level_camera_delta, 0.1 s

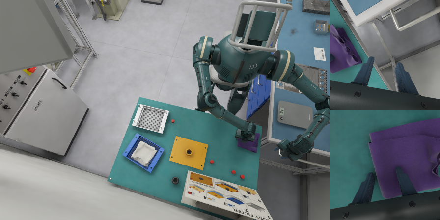R 452 1236 314, 9 100 -3, 94 -9 -32, 44. L 627 1136 204, -1 100 1, 56 1 -83, 44. Base. Camera 1251, -5 91 40, 100 5 0

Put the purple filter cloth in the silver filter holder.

R500503500499500500500 L500499500500500500500
